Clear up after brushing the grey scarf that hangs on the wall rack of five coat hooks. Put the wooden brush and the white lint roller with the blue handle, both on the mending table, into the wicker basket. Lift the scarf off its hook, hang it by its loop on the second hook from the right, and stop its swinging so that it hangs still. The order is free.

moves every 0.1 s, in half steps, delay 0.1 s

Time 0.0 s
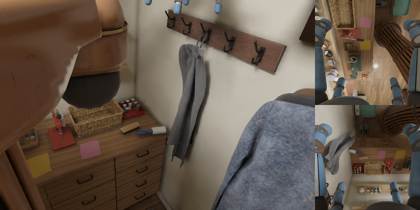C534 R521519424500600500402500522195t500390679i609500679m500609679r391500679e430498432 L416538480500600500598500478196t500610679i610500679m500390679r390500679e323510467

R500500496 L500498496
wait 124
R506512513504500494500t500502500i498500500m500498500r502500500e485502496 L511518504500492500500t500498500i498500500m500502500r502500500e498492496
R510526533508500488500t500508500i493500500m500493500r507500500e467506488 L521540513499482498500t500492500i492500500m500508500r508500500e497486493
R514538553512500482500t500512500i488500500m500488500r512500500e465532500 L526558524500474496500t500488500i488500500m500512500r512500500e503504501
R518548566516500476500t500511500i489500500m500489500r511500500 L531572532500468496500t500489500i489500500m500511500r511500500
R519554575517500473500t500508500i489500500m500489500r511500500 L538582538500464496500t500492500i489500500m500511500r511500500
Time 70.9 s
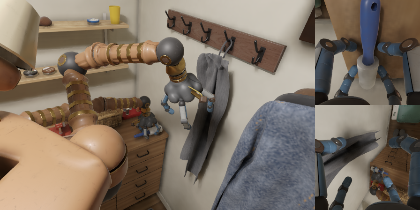C534 R541610412539588525409533525131t500424679i575500679m500575679r424500678e424583431 L506745528517598511404514523068t500541678i543500679m502454680r454502680e414653456

Lt500489500i489500500
Lt500490501i489500501
Lt500490500i489500500r498499500
Lt500490500i488500500
L496500495t500499499i496500498m500507499r506500499
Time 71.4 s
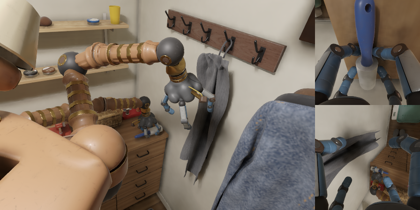C534 R542610412539588525409533525131t500424679i575500679m500575679r424500678e424583431 L506745528518598511404515523054t500523678i524500679m500450679r452500678e413653456

L496494495t500496496i491500494m500515496r515500496
L497484497t500493493i486500489m500523492r523500492
L495474498i486500491
L496466495t500494497i489500494m497517494r518496494
L496468495m496516494r517495493
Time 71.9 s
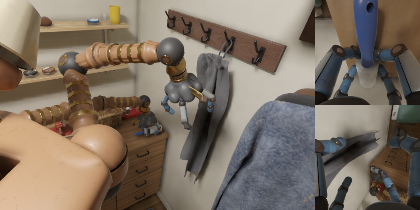C534 R542610412539588525409533525131t500424679i575500679m500575679r424500678e424583431 L506740528518598511404515523046t500522675i521500674m503456677r457503677e410651458

L496478495
hold
Li490501495
L497498497m495516494
L493492499r517494493
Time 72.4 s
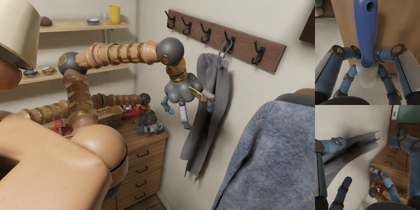C534 R542610412539588525409533525131t500424679i575500679m500575679r424500678e424583431 L505739528518598511404515523046t500522675i521500675m503456677r458503677e410650459

L486478497500498500500
L478460501500496500500
L470442502500494500500i491501495
L467428504499494498500m494516494
L466420506499494498500
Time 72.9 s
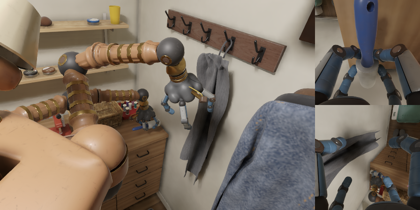C534 R542610412539588525409533525131t500424679i575500679m500575679r424500678e424583431 L499725529518598512403515519046t500522675i521500675m503456677r458503677e398643466

L462418508500492500500r518493493
L454424509498490501500
L439434509498488501500
L421448508498488501500m493517494
L405464508498486501500i491501496
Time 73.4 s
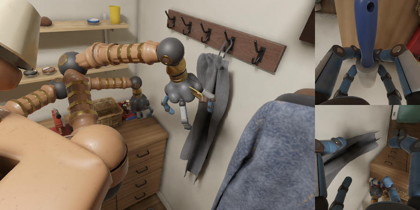C534 R542611412539588525409533525131t500424679i575500679m500575679r424500678e424583431 L485709532516598514401514509046t500522675i521500674m503456677r458503677e380632474

L402478510500486500500
L399490509498486501500
L397498508498484501500r518492493
L395500509498484501500
L397502508498486501500m492517494
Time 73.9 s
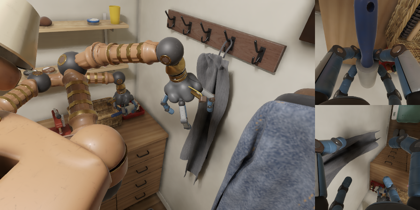C534 R541610412539588525409533525131t500424679i575500679m500575679r424500678e424583431 L457706535514598517401515495046t500522675i521500675m503456677r458503677e353630478

L397500508498486501500i492502496
L397500508498486501500
L398500505498486501500
L399500503498484501500e422510486
L399502504501484502500
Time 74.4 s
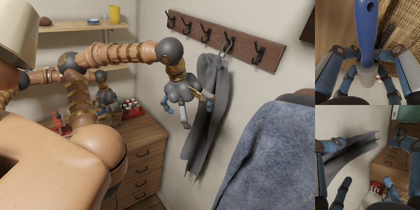C534 R541610412539588525409533525131t500424679i575500679m500575679r424500678e424583431 L428707537511598518403515481046t500522675i521500675m503456677r458503677e328630475

L402504505501486502500m491517494e434520483
L407508507498486501500r519491492e436546478
L413516511498488501500e447546479
L428530516501490502500e462528484
L453550518501494502500t501496498
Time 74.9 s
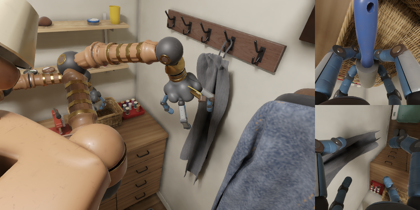C534 R541610412539588525409533525131t500424679i575500679m500575679r424500678e424583431 L402712541509598519406514469046t500521675i521500675m503456677r458503677e309638469

L473564518
L481572521i493501496m490517493
L485572522
L487568516
L490558513t501496498i493502497r519490492
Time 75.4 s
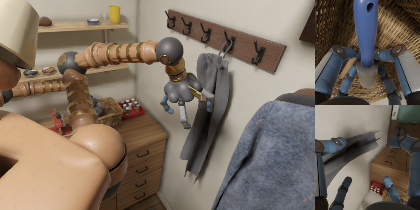C534 R541610412539588525409533525131t500424679i575500679m500575679r424500678e424583431 L396732547508598519406514468046t500522675i521500675m502456677r458503677e310648468

L491546510t501496498m490518493
L491536508t501496498
L492530506t501496498
L493522505t501496498
L498510501t501496498
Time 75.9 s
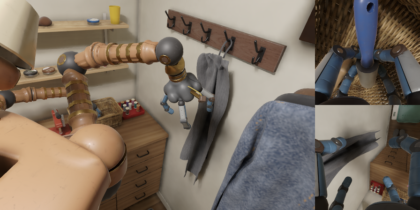C534 R541610412539588525409533525131t500424679i575500679m500575679r424500678e424583431 L394743550508598519406514468046t500522675i521501675m503456677r458503677e312653467

L499500498500498500500t501496498
Lt501496498
Lt501496498
L501500497t500497499i496501498m496511497r512496496
Lt500499500i499500500m499502500r502499500
L503500497t500501500i501500500m500499500r499500500
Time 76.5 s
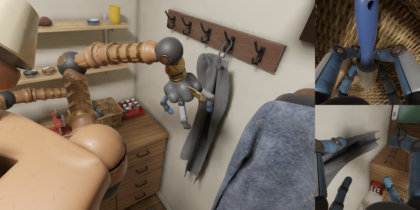C534 R541610412539588525409533525131t500424679i575500679m500575679r424500678e424583431 L394743550508598520406514468046t500522676i522501676m503457677r458503677e312654467

Lt500501499i501500499m499498500r498499500
L501498497t500502499i502500499m499498500r498499500
L500494496t500503500i502500500m499498500r498499500
Lt500513502i513500502m498491501r492498501
L499494498t500522502i527500502m497484501r483497501
